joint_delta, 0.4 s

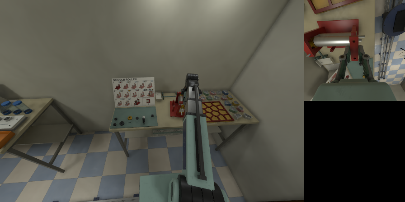R joints 14 102 77 76 0 -101 -94, 634 -150 188, 1 0 -100, -98 18 -1, 21. Torso joints 605. Base. Camera 37 165 791, 72 -5 -69, -6 -100 0

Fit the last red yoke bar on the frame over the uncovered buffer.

R499497500500500503501490
